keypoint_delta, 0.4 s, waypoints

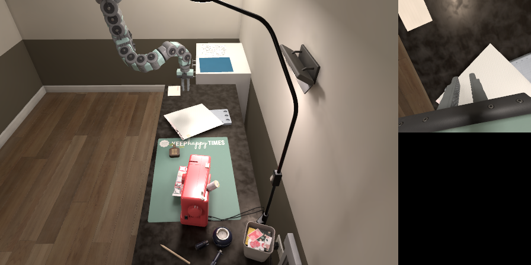R -99 990 1631, 1 100 0, 100 -1 -9, 24. Base. Camera 1148, 0 65 76, 100 0 0

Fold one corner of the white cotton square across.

R500500500499500500499500500 B530621500
